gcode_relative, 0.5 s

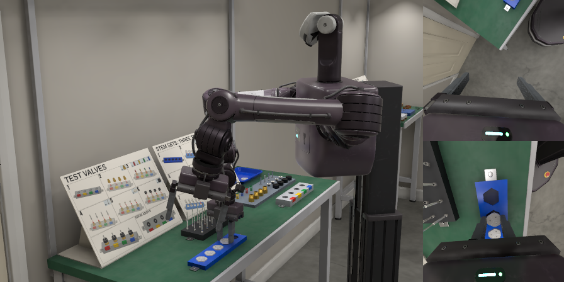R 374 -25 832, 0 0 -100, -79 61 0, 31. L 500 385 1060, 23 -14 -96, -96 12 -25, 110. Base. Camera 571 1554 1519, -10 -97 -22, -99 10 -2

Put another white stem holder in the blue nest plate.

T1 G91 G1 X0.1 Y-2.8 Z-0.6 A0.0 B0.0 C0.0 S0.0
